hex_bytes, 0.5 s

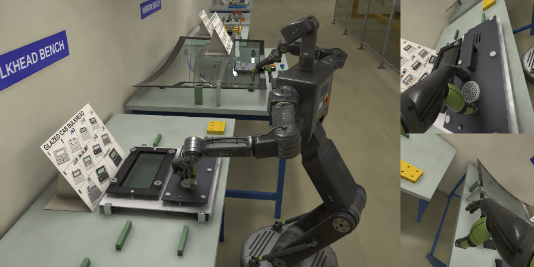R 343 648 2055, 0 100 0, -93 0 37, 81, tips 15 -1 125, 24 94 126, 7 95 125, -10 40 66, -21 40 59. L -55 765 1178, 0 100 0, 38 0 -93, 70, tips 14 -4 124, 24 -88 126, 6 -90 125, -10 -42 61, -22 -39 56. Base. Camera 846, -1 43 90, 100 1 0

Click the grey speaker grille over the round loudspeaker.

80080080080080080028F8008008008008008008008008008008008008008008007FB8007518008008004AB80080080080080080080081180080180982C80380182B800800800
